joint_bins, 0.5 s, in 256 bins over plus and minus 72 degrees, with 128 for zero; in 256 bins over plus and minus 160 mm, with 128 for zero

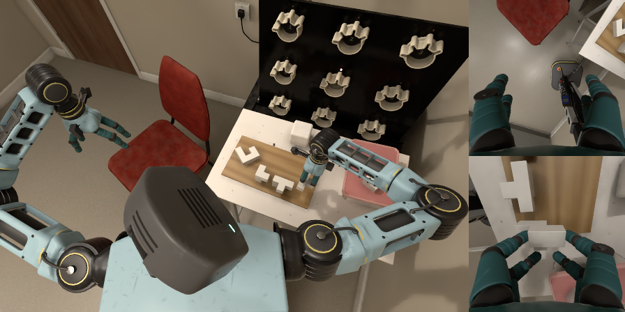R joints 74 81 -92 120 -101 75 -108, 384 -333 119, 1 1 -100, 85 -52 0, 47, tips 19 -31 131, 19 32 131, -19 17 128, -19 -17 128. L joints 110 66 -78 109 109 -115 138, 399 290 411, 0 0 -100, 0 -100 0, 112, tips 19 66 131, 19 -66 131, -19 -66 131, -19 66 131. Torso joints 712. Base. Camera -26 -112 1020, 49 5 -87, -4 -100 -8

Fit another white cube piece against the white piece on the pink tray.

128 128 128 128 128 128 128 74 128 123 130 128 138 131 128 138 131 128 118 131 128 128 128 128 128 128 128 255 128 128 128 128 128 128 128 128 128 128 128 128 128 128 128 128
